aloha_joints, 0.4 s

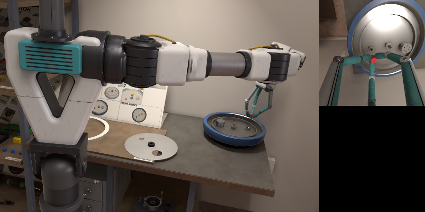R joints 90 75 -97 47 -76 80 101, 527 -680 121, 14 11 -98, 63 75 17, 11, tips 0 -8 199, 12 7 199, -11 6 200. Torso joints 376. Base. Camera -708 -255 633, 92 -1 -38, 2 -100 8
[1.573, 1.312, -1.685, 0.823, -1.324, 1.395, 1.757, 0.06, 0.000, -0.008, 0.199, 0.012, 0.007, 0.199, -0.011, 0.006, 0.200, 0.376, 0.000, 0.000, 0.000]

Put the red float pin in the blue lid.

[1.549, 1.315, -1.687, 0.831, -1.312, 1.371, 1.756, 0.00, 0.000, -0.003, 0.197, 0.002, 0.002, 0.196, -0.003, 0.003, 0.197, 0.376, 0.000, 0.000, 0.000]
